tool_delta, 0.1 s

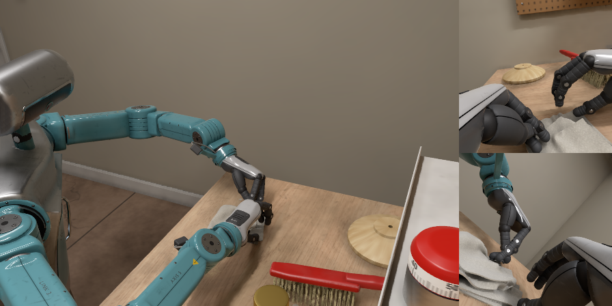R 35 614 774, 38 78 50, 47 -63 62, 25, tips 15 27 124, 21 67 125, 4 67 126. L 16 622 852, -1 80 -61, -97 14 20, 0, tips 13 -62 118, 21 -45 124, 5 -40 121. Camera 642, -2 48 88, 100 5 0

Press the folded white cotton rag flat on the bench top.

R500500500500500500503t500497501i500500501m500500500 L498501502500500500500t507482488i496521488m501505498
